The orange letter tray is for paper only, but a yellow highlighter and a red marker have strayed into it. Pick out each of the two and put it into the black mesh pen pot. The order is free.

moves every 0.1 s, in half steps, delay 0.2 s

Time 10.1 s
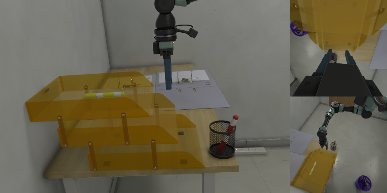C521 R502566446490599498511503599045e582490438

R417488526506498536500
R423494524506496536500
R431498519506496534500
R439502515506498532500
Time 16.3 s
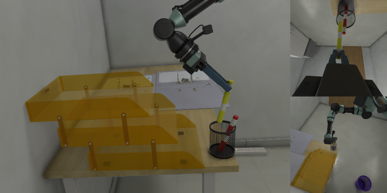C521 R550568422570570484522500598015e573488436

R498570498
R498580500
R498578502e477546489
R500568502
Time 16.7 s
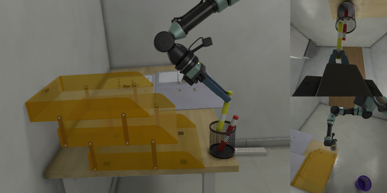C521 R550580422571569484522500598015e570498435

R502554500
R502538500
R500524502
R500512502
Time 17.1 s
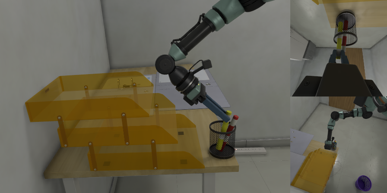C521 R550595423570569484522500598015e567505432

hold
hold
hold
R500500500500500500518
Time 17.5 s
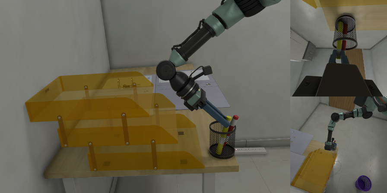C521 R550596423570570484522500598015e566506432

hold
hold
hold
R496492500500500500512
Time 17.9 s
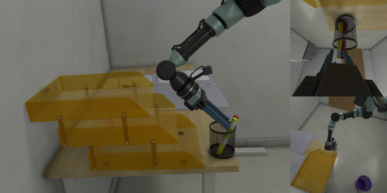C521 R550596423570570484522500598033e567506432

R492476500
R482454503
R472430505e490458504
R468416506e486446503
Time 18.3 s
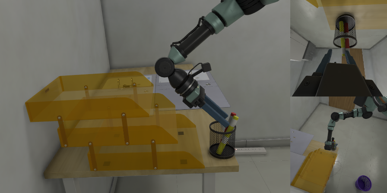C521 R548591423570570485522500598045e566503433

R468414508
R472426507
R482448503
R490470502
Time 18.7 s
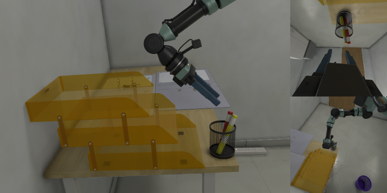C521 R541573425570570485522500598045e564493433

hold
hold
hold
hold
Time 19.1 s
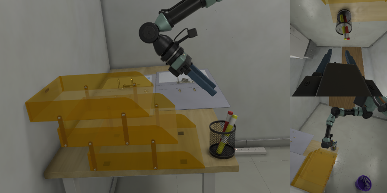C521 R540569425570570485522500598045e564491433

hold
hold
hold
hold
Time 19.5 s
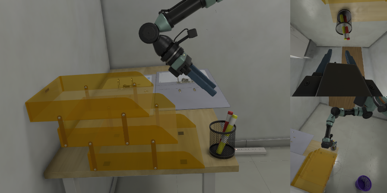C521 R540569425570570484522500598045e564491433

hold
hold
hold
hold
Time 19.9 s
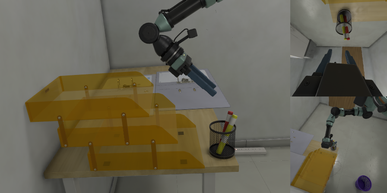C521 R540569425570570484522500598045e564491433

done
